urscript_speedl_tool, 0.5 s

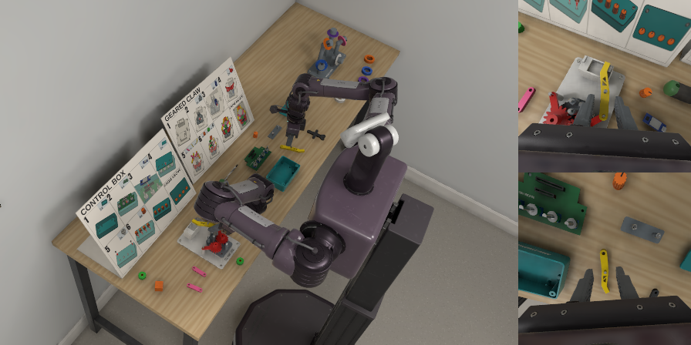R 332 1614 1409, 0 100 0, 12 0 99, 36. L 52 1615 989, -57 81 12, 22 1 98, 32. Base. Camera 1674, 10 79 60, 99 -13 0

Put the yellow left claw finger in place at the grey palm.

speedl(in_tool([0.001, -0.001, 0.034, 0.00, 0.00, 0.00]), a=5) # right
rq_move(170) # right
speedl(in_tool([0.010, 0.001, -0.015, 0.00, 0.00, 0.00]), a=5) # left
rq_move(180) # left
set_base([0.000, 0.000, 0.000])
